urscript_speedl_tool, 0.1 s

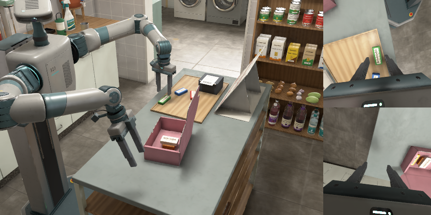R -103 811 973, 33 94 -11, 29 0 96, 75. L 0 915 1660, 0 100 0, -83 0 56, 59. Base. Camera 992, -1 52 85, 100 1 0

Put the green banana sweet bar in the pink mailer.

speedl(in_tool([0.000, 0.000, 0.000, 0.00, 0.00, 0.00]), a=5) # right
rq_move(105) # right
speedl(in_tool([-0.001, -0.001, 0.116, 0.00, 0.00, 0.00]), a=5) # left
rq_move(137) # left
set_base([0.000, 0.000, 0.00])
